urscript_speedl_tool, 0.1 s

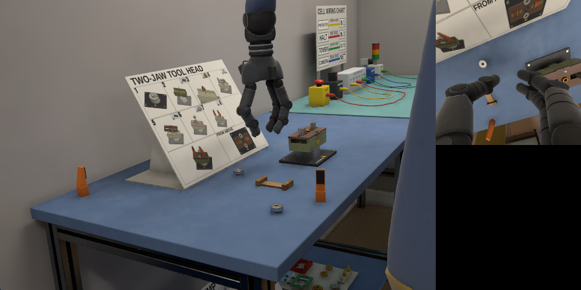R 101 260 1185, 0 100 0, 85 0 53, 33, tips 0 -29 176, 15 27 178, -15 27 178. Camera 1233, -2 25 97, 100 7 0

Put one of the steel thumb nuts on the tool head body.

speedl(in_tool([0.015, -0.085, 0.011, -0.01, -0.01, -0.69]), a=5)
rq_move(198)
set_thumb([0.000, 0.000, 0.000])
set_index([0.000, 0.000, 0.000])
set_middle([0.000, 0.000, 0.000])
